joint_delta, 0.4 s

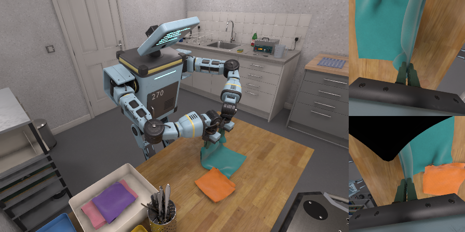R joints 79 10 -78 80 73 -95 -24, 446 -9 901, -14 1 -99, 99 2 -14, 5. L joints 103 29 -116 95 96 -67 -27, 437 152 883, -15 0 -99, -99 -2 15, 6. Torso joints 495. Base. Camera 917 -710 1651, -61 58 -54, 71 70 -4

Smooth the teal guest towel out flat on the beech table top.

R469531449605421548588501 L492517462594374557616499 B500500500
